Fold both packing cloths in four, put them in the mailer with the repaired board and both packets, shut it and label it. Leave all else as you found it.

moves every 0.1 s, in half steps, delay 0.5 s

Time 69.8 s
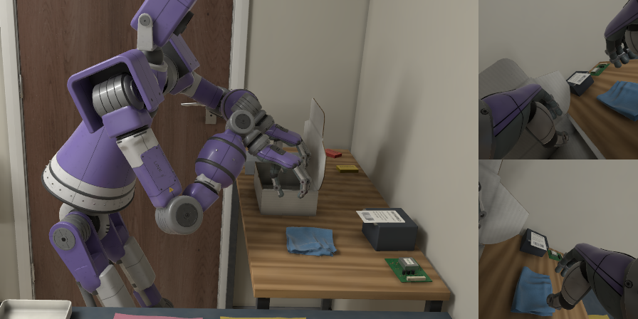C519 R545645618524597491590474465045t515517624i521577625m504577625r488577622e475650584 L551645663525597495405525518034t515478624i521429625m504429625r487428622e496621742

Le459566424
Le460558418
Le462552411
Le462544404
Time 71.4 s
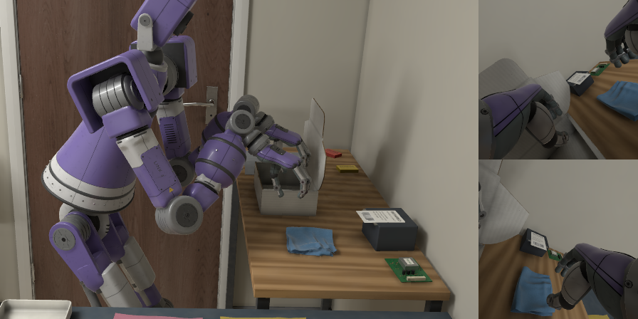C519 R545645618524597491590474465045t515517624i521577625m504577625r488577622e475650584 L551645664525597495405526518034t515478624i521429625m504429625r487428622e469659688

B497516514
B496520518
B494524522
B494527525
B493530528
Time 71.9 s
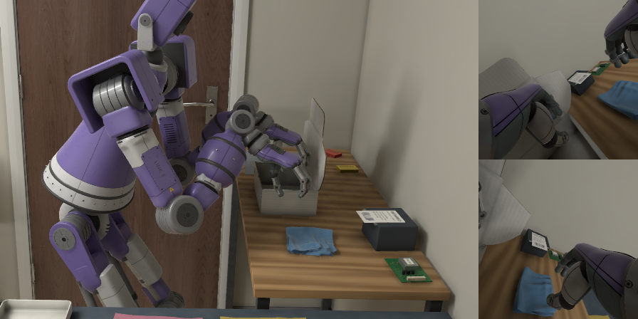C519 R545645620524597491591474466045t515517624i521577625m504577625r488577622e475650585 L551645665525597496405526517034t515478624i521429625m504429625r487428622e468659690

B493533530
B492535531
B492536532
B491537534
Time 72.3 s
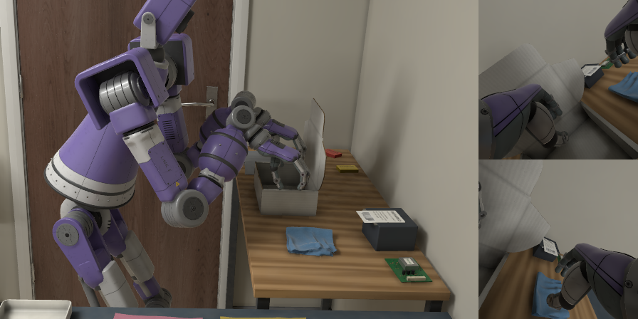C519 R546645634524597492592475471045t515517624i521577625m504577625r488577622e478650596 L549645680525597497404526512034t515478624i521429625m504429625r487428622e466659700

B491538535
B491539535
B491538534
B491536533
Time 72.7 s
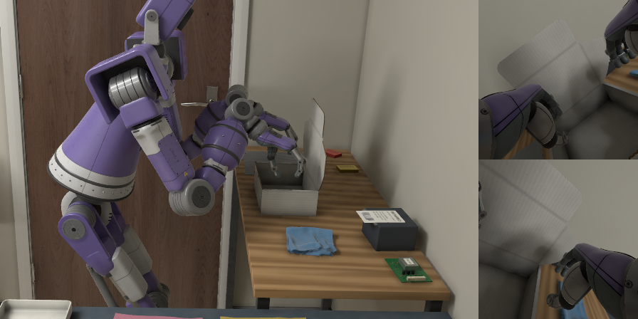C519 R546645659525597494594475479045t515517624i521577625m504577625r488577622e481650614 L545645704526597499403526504034t515478624i521429625m504429625r487428622e460659717

B492535532
B493532529
B493530527
B494527524
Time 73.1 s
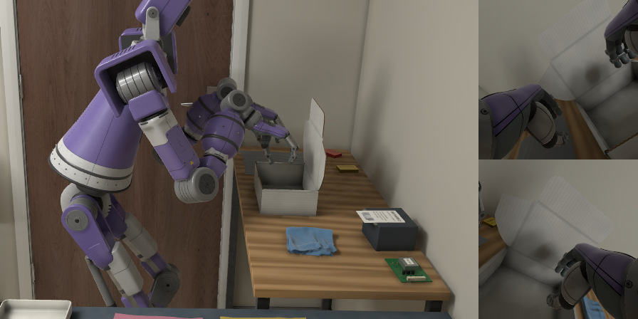C519 R542645687525597497596474489045t515517624i521577625m504577625r488577622e482650636 L536645732526597502404526494034t515478624i521429625m504429625r487428622e451659736

B495524522
B496520519
B497516515
B497511510
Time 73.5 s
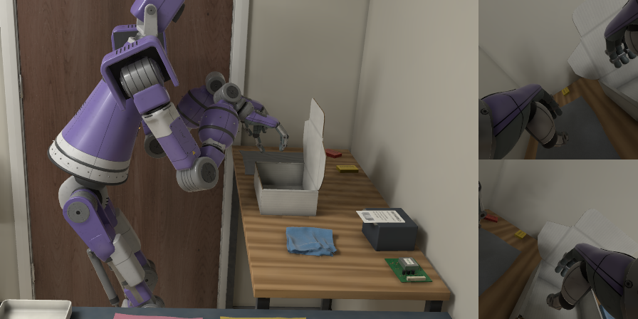C519 R536645712526597499597474498045t515517624i521577625m504577625r488577622e482650656 L526645757525597504405526485034t515478624i521429625m504429625r487428622e441659752

B498507506
hold
hold
L504502499t500501500i500498500m500499500r500499500
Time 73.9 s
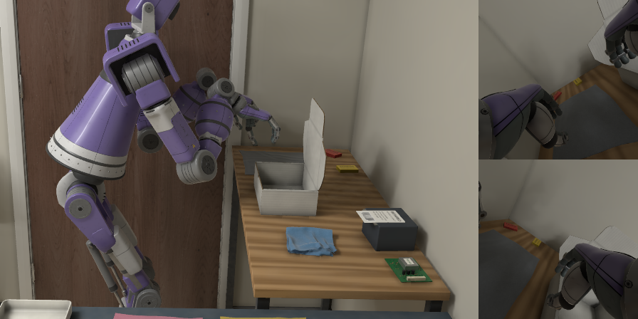C519 R531645730526597501597474504045t515517624i521577625m504577625r488577622e480650670 L518645773525597506406526478034t515478624i521429625m504429625r487428622e433659763

R508504506501500502500 L512504505501502502500t500505500i500494500m500495500r500495500e506496523
R514508513499500504500 L524508512499504504500e515492548
R523514523500500506500 L537516523498504507500e520486567
R531522531500500508500 L549524530498506509500e523478579
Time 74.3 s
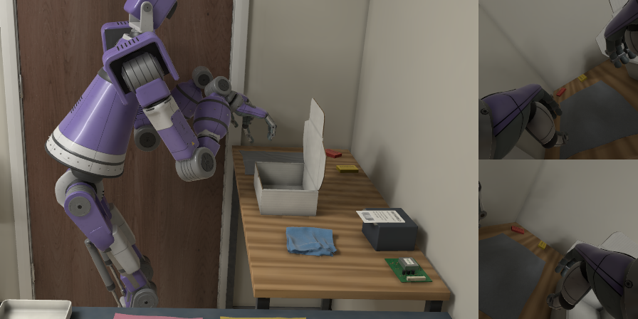C519 R529645735526597501596474506045t515517624i521577625m504577625r488577622e479650674 L515645778525597506406526476034t515478624i521429625m504429625r487428622e430659767

R536528534501498510500 L554530533498508509500e525474572
R535532532499498511500 L556532533497508511500e531476548
R532536527499500511500 L555536529497508511500
R533540524501500510500 L555540527498508509500
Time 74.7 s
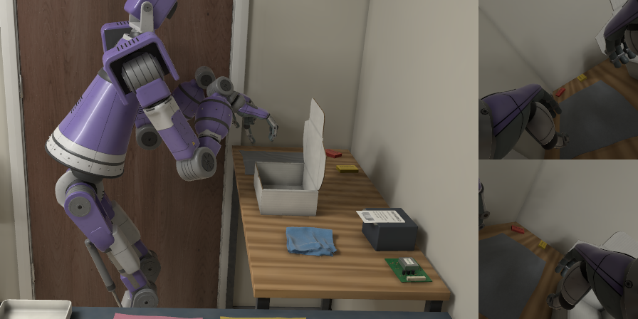C519 R530646736524597501597476506045t515517624i521577625m504577625r488577622e480650675 L518646779523597506406524478042t515481624i521424625m504425625r487424622e432658771

R531544523501500510500 L551544522498508509500
R533546522501500510500 L551546520499508511500
R532548519501498510500 L545548515499508511500
R531552515499498511500 L543550514499506511500
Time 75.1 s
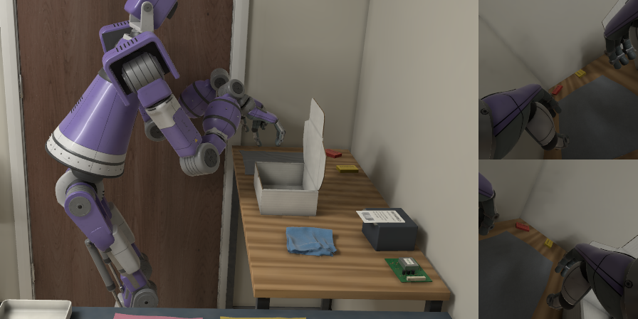C519 R537651743517599501598483507045t515517624i521577625m504577625r488577622e482647680 L528652786516599503403516482044t515482624i521423625m504424625r487423622e438653785

R525554510499500511500 L534552510498504509500
R519548509500500508500e512494499 L525546508500504506500
R512536505e516492490 L514538507499502504500
R509524502501500502500e514492490 L509526504499500504500
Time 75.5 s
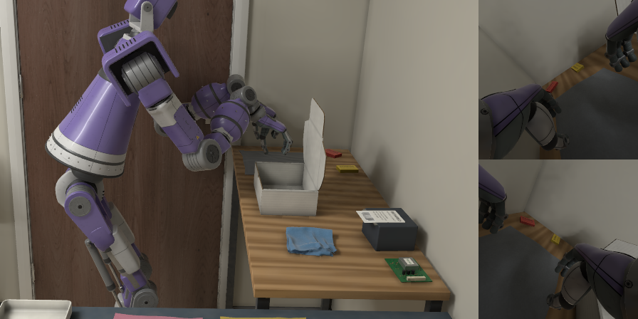C519 R544661748508600500599492507045t515517624i521577625m504577625r488577622e483645684 L539661791508600501401508488044t515482624i521423625m504424625r487423622e446649788

R504510499e507496496 L506510500
L502504499
hold
R500500500
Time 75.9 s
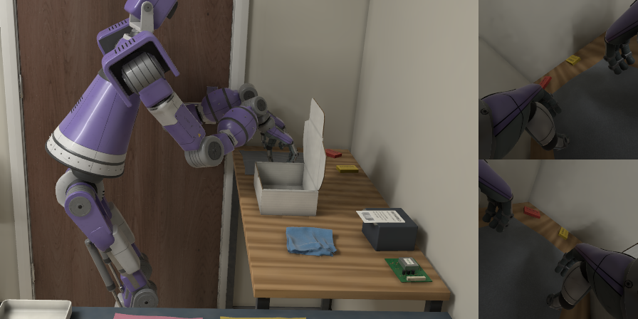C519 R549672750500600500600500508045t515517624i521577625m504577625r488577622e485644686 L546672793501600500400501492044t515482624i521423625m504424625r487423622e451647788

hold
hold
R500504500 L500504500
R500508500 L500508500
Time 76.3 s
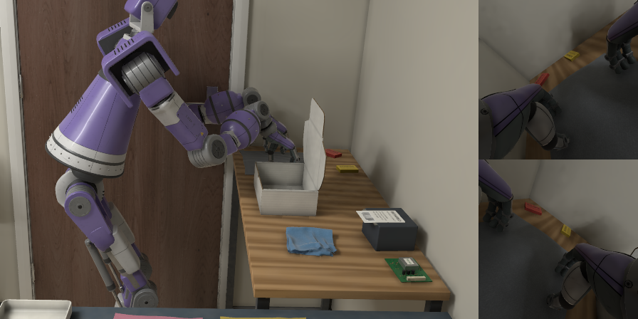C519 R550675750500600500600501508045t515517624i521577625m504577625r488577622e487643685 L548675793498600500400498492044t515482624i521423625m504424625r487423622e453646787

R498510501 L500512500
R498510501 L500510500
R500508500 L500508500
R500506500 L500506500
R500508500 L500508500
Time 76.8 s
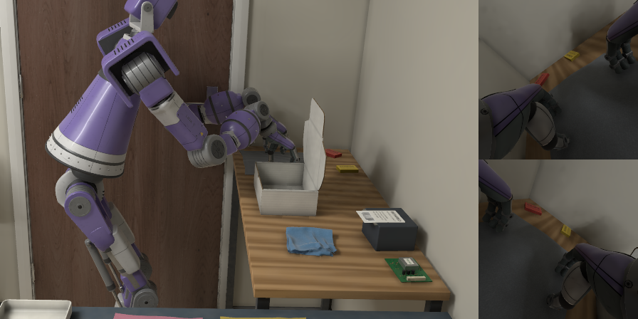C519 R550675750500600500600500508045t515517624i521577625m504577625r488577622e487643685 L548675793499600500400499492044t515482624i521423625m504424625r487423622e453646787

hold
L500508500
Rm500500501 Lm500499501
hold
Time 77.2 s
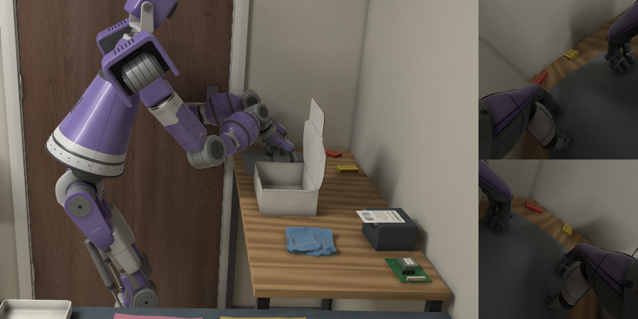C519 R550677750500600500600500508044t515517624i521576625m504577625r488577622e486643685 L548677793499600500400499492044t515482624i521423625m504424625r487423622e452646787

Ri500500501 Lm500498501
Li500499501
hold
R500510500i500501500
L500510500m500498500
Rt500505500i500494500m500495500r500494500 Lt500495500i500506500m500505500r500506500
R500508500i500495500
Ri500494500m500495500r500494500 L498508501i500506500m500505500r500506500
Rt500504500i500494500m500495500r500494500 Lt500497501i500507500m500505500r500506500
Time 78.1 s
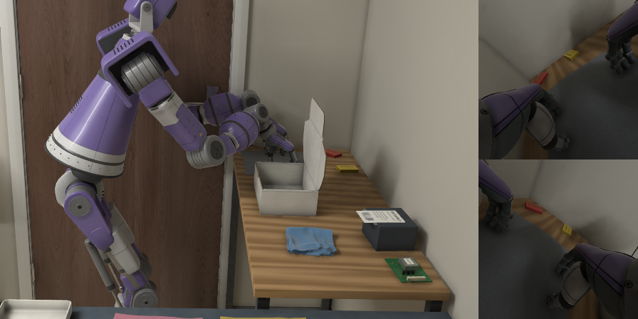C519 R550677750501600500600499508044t515517624i521576626m504576625r488577622e486643685 L548677793500600500400500492044t515483624i521424626m504424625r487423622e452647787

Rt500504500i500494500m500495500r500494500 Lt500497501i500507500m500505500r500506500
R499506498t500504500i500493500m500495500r500494499 Lt500496500i500507500m500505500r500506500
Rt500504500i500493500m500495500r500494499 Lt500494500i500507500m500505500r500506500
R499508498t500504500i500493500m500495500r500494500 Lt500494500i500507500m500505500r500506500
Rt500505500i500493499m500495500 Lt500495500i500508499m500505500r500506499
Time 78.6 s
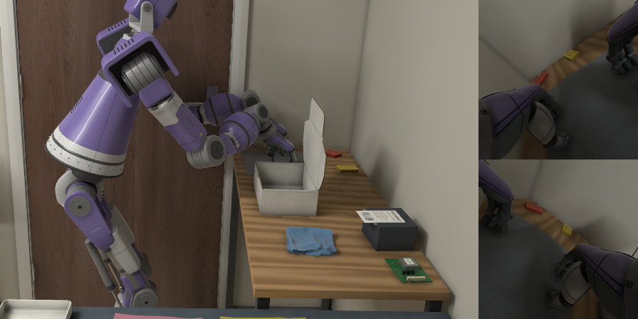C519 R550677750501600500600499508036t515521624i521573626m504572625r488571622e486643685 L548677793500600500400500492035t515478624i521427626m504428625r487429622e452647787

Rt500505500i500492499m500495500r500495500 Lt500494500i500508499m500505500r500506499
Rt500505500m500495500r500495500 L498508501t500494500i500507500m500505500r500506500
Rt500505500i500495500m500495500r500495500 Lt500494500i500505500m500505500r500505500
Rt500506500i500496500m500495500r500495500 Lt500493500i500506500m500505500r500505500
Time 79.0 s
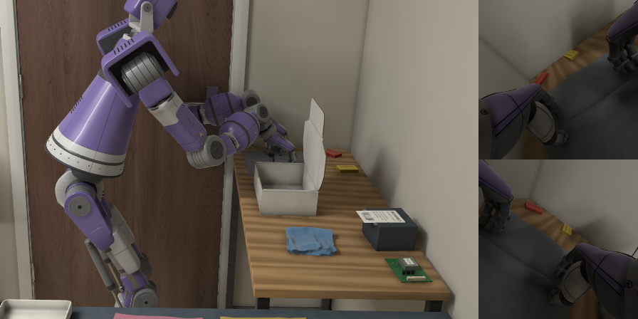C519 R550677750500600500600500508026t515525624i521566626m504565625r488563621e486643685 L548677793500600500400500492025t515474625i521434626m504435625r487437622e452647787

Rt500506500i500495500m500495500r500495500 Lt499493499i500507499m500505500r500505500
R500508500t500506500i500495500m500495500r500495500 Lt499492499i500507498m500506499r500505500
Rt500507500i500495500m500495500r500495500 Lt500493499i500506498m500506499
Rt500507499i500494499m500495500 Lt500493500m500505500
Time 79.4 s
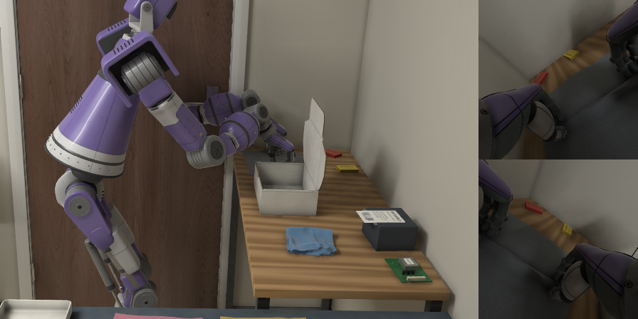C519 R550677750500600500600500508013t515530625i521558625m504559625r488557622e486643685 L548677793499600500400499492011t515468625i521443626m504441625r487444621e452646787

R502508499t500507499m500495499 Lt500496499i500501500m500501500
Rt501509497m500497498 Lt500492497i500503499m500502499
Rt501515496i499493498m500496498 Lt501487495i499506498m500503498
Rt501518495i499492497 Lt501486495i499507498m500504498
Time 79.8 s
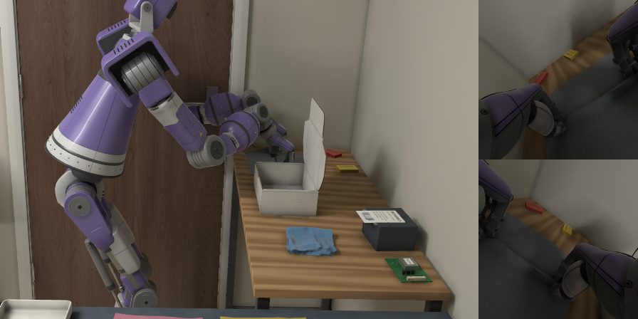C519 R550677750500600500600500508003t515535625i521553626m504553625r488551622e486643685 L548677793499600500400499492000t515461625i521450625m504447625r487451622e452646787

hold
R501508498
Rm501495498
hold
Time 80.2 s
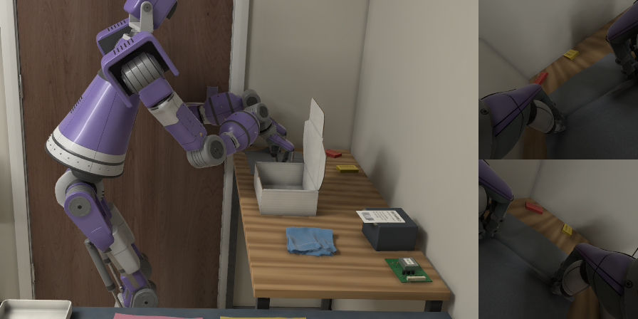C519 R550677750500600500600500508000t515535626i521550626m504550626r488547622e486643685 L548677793499600500400499492000t515460625i521451625m504450626r487453622e452646787

hold
Ri499491496
Le500504492
Le502508477
Le505510464
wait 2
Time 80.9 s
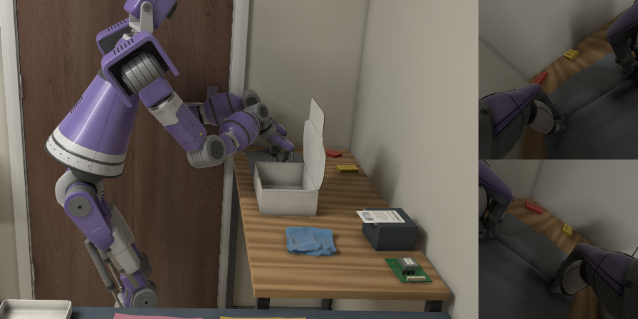C519 R550676750500600500600500508000t515537626i521551626m504550626r488547622e486643685 L548677793499600500400499492000t515458625i521452625m504450625r487453622e452646787

hold
R501500498 L500498500
R501490498t502521492i499487495m501494496 L499488498t502482494i499508497m501505498e498498507
R501476498t502522492i499486495 L499472496501498498500t502481492i499509496e497494519
